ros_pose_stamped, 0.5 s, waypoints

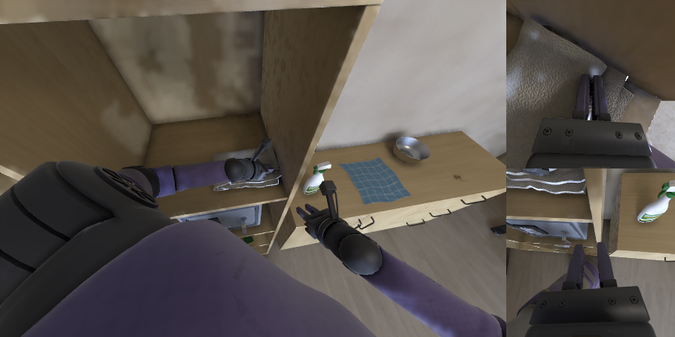R 297 26 1301, 43 61 -66, 82 -58 0, 17. L 391 194 1253, 75 -25 -62, -34 -94 -3, 4. Head 35 55. Camera 75 43 1748, 47 33 -82, 57 -82 0
right_pose: {position: {x: 0.2965, y: 0.0257, z: 1.3009}, orientation: {x: -0.809, y: -0.420, z: -0.365, w: 0.189}}
right_gripper: {position: 0.0166}
left_pose: {position: {x: 0.3908, y: 0.1942, z: 1.2525}, orientation: {x: 0.885, y: -0.161, z: 0.432, w: 0.060}}
left_gripper: {position: 0.0039}
head: {pan: 0.609, tilt: 0.960}

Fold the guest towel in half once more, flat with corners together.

right_pose: {position: {x: 0.2972, y: 0.0252, z: 1.3007}, orientation: {x: -0.809, y: -0.420, z: -0.365, w: 0.189}}
left_pose: {position: {x: 0.3822, y: 0.1880, z: 1.2666}, orientation: {x: 0.883, y: -0.163, z: 0.435, w: 0.061}}
left_gripper: {position: 0.0054}
